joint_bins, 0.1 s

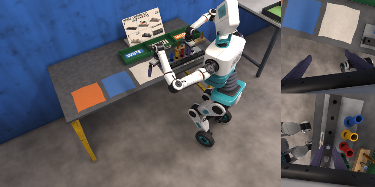R joints 108 20 -95 107 -74 87 17, 379 -32 903, 0 0 -100, 93 -38 0, 33. L joints 120 77 -88 106 -81 107 -149, 414 410 1019, 21 0 -98, 0 -100 0, 128. Torso joints 260. Base. Camera -424 1416 2264, 47 -46 -76, -76 -64 -8

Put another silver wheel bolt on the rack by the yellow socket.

132 129 132 124 134 134 125 66 128 128 128 128 128 128 128 255 128 128 128 128
